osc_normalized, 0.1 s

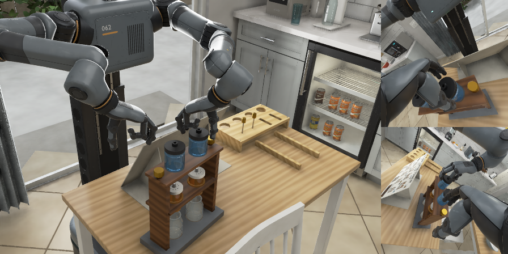R 533 -249 390, 0 0 -100, 27 96 0, 75, tips 17 1 124, 28 92 125, 6 92 125, -13 40 67. L 562 -33 354, 0 0 -100, 92 40 0, 73, tips 17 -2 124, 28 -91 125, 6 -92 125, -13 -40 65. Base. Camera 1259 -703 937, -64 58 -51, 66 75 3

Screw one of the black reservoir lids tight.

[0.000, 0.000, 0.000, 0.000, 0.000, 0.000, -0.56, 0.000, 0.000, 0.000, 0.000, 0.000, 0.000, 0.000, 0.000, 0.000, 0.000, 0.000, 0.000, -0.003, 0.001, -0.005, 0.002, 0.000, 0.156, -0.52, 0.000, 0.000, 0.000, 0.000, 0.000, 0.000, 0.000, 0.000, 0.000, 0.000, 0.000, 0.000, 0.000, 0.000, 0.000]
